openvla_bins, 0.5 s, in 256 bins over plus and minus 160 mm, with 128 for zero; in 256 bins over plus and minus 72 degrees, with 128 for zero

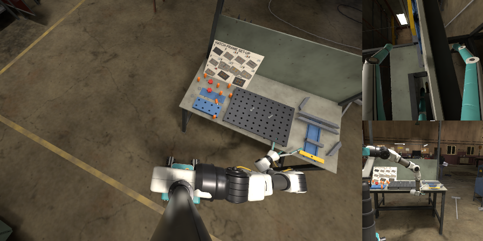R 840 190 1135, 84 -49 23, -36 -18 92, 175, tips 0 -96 200, 84 48 199, -83 48 200. Base. Camera 1961, -1 -36 -93

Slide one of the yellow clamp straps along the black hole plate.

131 120 132 128 128 128 255 128 128 128 128 128 128 128 128 128 128 128 128
